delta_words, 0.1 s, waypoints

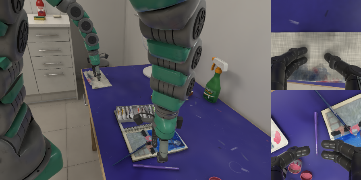R 98 418 365, 0 100 1, 2 -1 100, 20, tips 0 -19 129, 12 18 131, -12 18 131. L -198 480 979, 11 99 8, 38 3 -92, 35, tips 0 26 145, 12 -26 147, -12 -26 146. Camera 498, 3 50 87, 100 -7 0

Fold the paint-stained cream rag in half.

R right 0 open 1t500500500i500501500m500501500 L left 5 down 2 near 2 tipaway 0 open 1t500501500i500499500m500499500
